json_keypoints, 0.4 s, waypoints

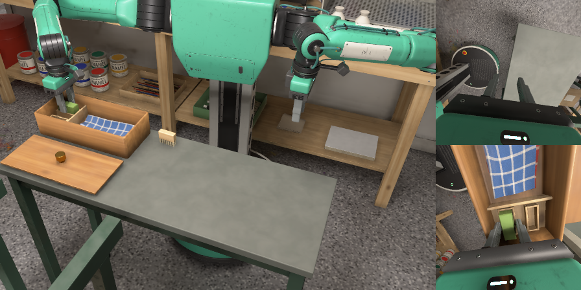R 370 -451 60, 0 0 -100, 99 -14 0, 34. L 400 281 184, 1 0 -100, 99 -14 1, 41. Base. Camera 1366 280 831, -76 -17 -63, -24 97 2
{"right": {"points": [370.4, -450.6, 179.9, 343.4, -446.8, 59.9, 397.0, -454.5, 59.8]}, "left": {"points": [398.9, 280.6, 304.5, 430.0, 276.5, 184.7, 369.4, 284.8, 184.3]}, "base": [0.0, 0.0, 0.000]}

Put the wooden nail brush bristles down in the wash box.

{"right": {"points": [370.7, -443.0, 222.0, 344.4, -438.8, 101.9, 397.9, -447.0, 102.1]}, "left": {"points": [399.7, 281.3, 304.4, 430.0, 277.0, 184.4, 369.4, 285.2, 184.4]}, "base": [0.7, 0.7, 0.001]}
